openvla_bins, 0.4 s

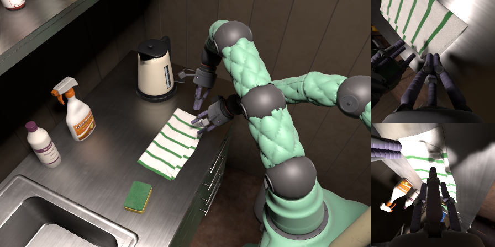R 51 7 1156, -62 38 68, 75 55 38, 38. L 43 -66 1214, -27 92 29, -60 -40 70, 2. Camera 1857, 0 -64 -77

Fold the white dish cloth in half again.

110 146 137 129 130 133 94 142 156 126 128 128 128 1
